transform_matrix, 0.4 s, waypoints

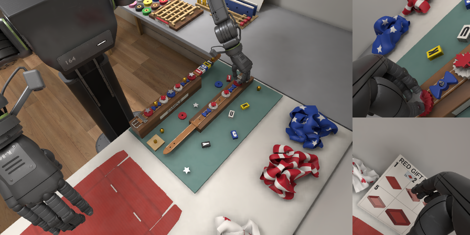R 572 -220 400, 0 0 -100, 100 0 0, 81, tips 13 -10 103, 18 89 104, 3 89 105, -11 90 102, -24 88 86. L 451 420 62, 0 0 -100, -100 -4 0, 8, tips 13 -28 104, 20 -49 105, 5 -49 105, -8 -36 47, -18 -35 43. Base. Camera 772 -135 723, -46 31 -83, 67 74 -9
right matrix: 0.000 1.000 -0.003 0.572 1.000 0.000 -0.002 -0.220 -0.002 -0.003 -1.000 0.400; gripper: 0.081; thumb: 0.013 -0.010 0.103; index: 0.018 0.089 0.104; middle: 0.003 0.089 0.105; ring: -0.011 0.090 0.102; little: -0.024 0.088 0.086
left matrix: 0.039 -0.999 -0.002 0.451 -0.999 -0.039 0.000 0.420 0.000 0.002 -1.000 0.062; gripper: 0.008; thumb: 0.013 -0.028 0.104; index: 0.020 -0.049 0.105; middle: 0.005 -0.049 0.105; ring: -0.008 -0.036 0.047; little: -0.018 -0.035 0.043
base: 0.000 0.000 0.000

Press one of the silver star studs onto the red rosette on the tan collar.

right matrix: 0.000 1.000 -0.003 0.571 1.000 0.000 -0.002 -0.220 -0.002 -0.003 -1.000 0.401
left matrix: 0.038 -0.999 -0.002 0.452 -0.999 -0.038 0.000 0.420 0.000 0.002 -1.000 0.067; gripper: 0.000; thumb: 0.014 -0.033 0.103; index: 0.020 -0.047 0.105; middle: 0.005 -0.048 0.104; ring: -0.008 -0.035 0.051; little: -0.018 -0.034 0.045
